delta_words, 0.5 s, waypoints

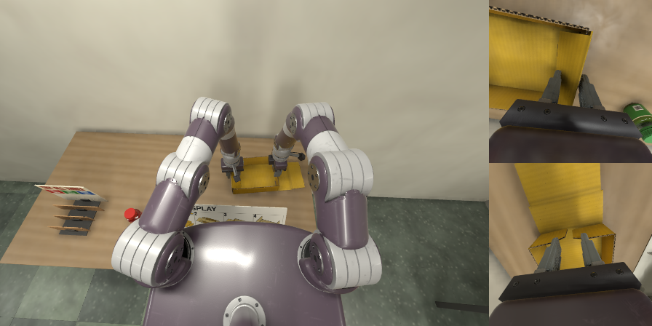R 149 846 459, 1 100 1, 7 1 -100, 40. L -52 867 444, 1 100 0, -100 1 -8, 36. Base. Camera 918, 0 86 51, 100 0 0

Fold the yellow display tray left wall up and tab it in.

R down 5 near 1 tipaway 0 open 1 L left 3 down 1 tipaway 0 close 6 B500500500
